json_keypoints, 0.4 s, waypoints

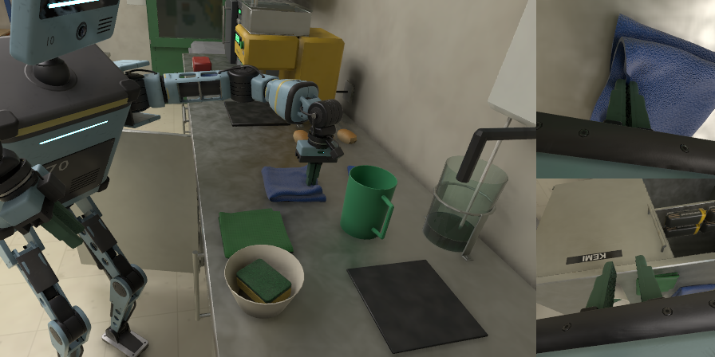R 423 -184 131, 29 37 -89, -78 62 0, 26. L 614 407 29, -3 -4 -100, -72 -70 5, 3. Camera 944 -434 568, -42 74 -52, 85 53 8
{"right": {"points": [389.0, -228.3, 236.8, 441.5, -198.6, 130.4, 405.1, -169.8, 130.7]}, "left": {"points": [617.6, 412.1, 148.7, 606.2, 399.3, 29.4, 622.7, 415.3, 28.3]}}

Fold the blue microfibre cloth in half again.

{"right": {"points": [389.1, -228.3, 236.7, 441.6, -198.6, 130.4, 405.2, -169.8, 130.6]}, "left": {"points": [621.7, 410.9, 156.5, 607.6, 395.2, 37.7, 625.6, 412.6, 35.9]}}
